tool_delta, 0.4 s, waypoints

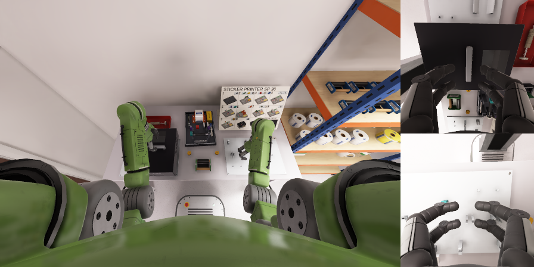R 283 758 274, -1 98 -21, -100 -1 0, 25, tips 18 -21 131, 18 20 131, -18 20 131, -18 -20 131. L -252 640 310, 0 100 0, 0 0 100, 46, tips 18 31 147, 18 -31 147, -18 -31 146, -18 31 147. Base. Head 0 60. Camera 827, 0 87 50, 100 0 0

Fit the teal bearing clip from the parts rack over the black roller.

R518439536501500499501t500500500i500501501m500500500r500500500 L500500500500500500501t500499500i500500499m500500500r500500500 B500500500
